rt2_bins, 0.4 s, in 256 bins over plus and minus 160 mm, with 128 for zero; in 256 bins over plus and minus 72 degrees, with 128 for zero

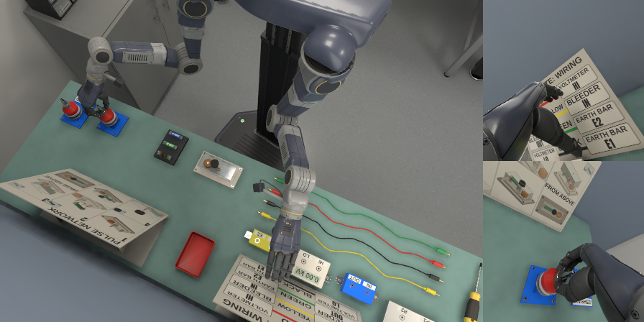R 452 -406 108, 0 0 -100, 100 -9 0, 16, tips 15 31 124, 24 62 125, 6 62 125, -10 43 56, -22 42 51. L 506 381 197, 46 19 -87, -80 -33 -50, 96, tips 15 12 123, 21 -106 124, 4 -106 125, -13 -107 122, -28 -104 102. Base. Camera 606 364 1181, -26 -22 -94, -60 80 -2

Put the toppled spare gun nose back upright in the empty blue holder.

0 128 128 123 128 127 134 250 128 128 128 128 128 128 128 128 128 128 128 128 128 128 128 128 128 128 128 128 128 0 128 128 128 128 128 128 128 128 128 128 128 128 128 128 128 128 128 128
